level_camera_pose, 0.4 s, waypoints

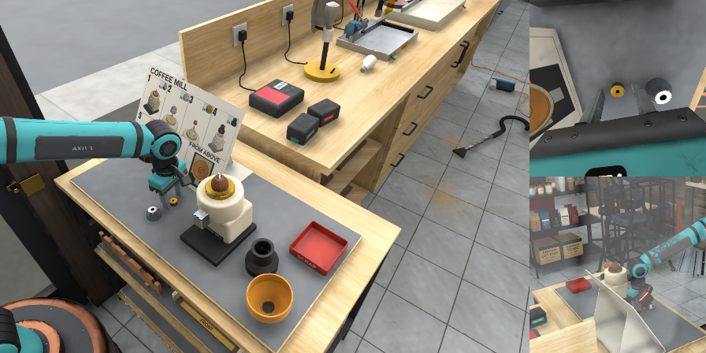R -244 772 704, 0 100 0, -48 0 -88, 48. Camera 807, 3 69 73, 100 -4 0
R439693426500600500452500412048

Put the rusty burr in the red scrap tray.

R446662421500600500452500412058
